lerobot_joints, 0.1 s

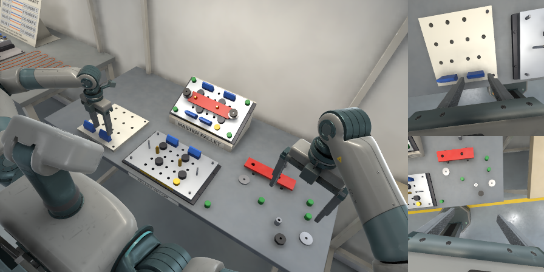R joints 149 69 -111 114 -57 112 -118, 402 -421 313, 0 0 -100, -25 -97 0, 128. L joints 100 74 -91 129 98 -96 56, 434 383 81, 0 0 -100, 0 -100 0, 70. Torso joints 622. Base. Camera -45 -347 867, 64 31 -71, 52 -85 9
{"right_j1.pos": 148.8, "right_j2.pos": 68.9, "right_j3.pos": -111.2, "right_j4.pos": 114.3, "right_j5.pos": -57.0, "right_j6.pos": 112.4, "right_j7.pos": -117.6, "right_grip.pos": 100, "left_j1.pos": 100.4, "left_j2.pos": 73.9, "left_j3.pos": -90.5, "left_j4.pos": 129.4, "left_j5.pos": 98.2, "left_j6.pos": -95.6, "left_j7.pos": 55.9, "left_grip.pos": 55, "t1.pos": 622.3, "forward.pos": 0.0, "left.pos": 0.0, "turn_left.pos": 0.0}

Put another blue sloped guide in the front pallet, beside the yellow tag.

{"right_j1.pos": 148.8, "right_j2.pos": 68.9, "right_j3.pos": -111.2, "right_j4.pos": 114.3, "right_j5.pos": -57.0, "right_j6.pos": 112.4, "right_j7.pos": -117.6, "right_grip.pos": 100, "left_j1.pos": 99.0, "left_j2.pos": 74.0, "left_j3.pos": -91.2, "left_j4.pos": 129.8, "left_j5.pos": 96.7, "left_j6.pos": -94.3, "left_j7.pos": 55.9, "left_grip.pos": 55, "t1.pos": 622.3, "forward.pos": 0.0, "left.pos": 0.0, "turn_left.pos": 0.0}
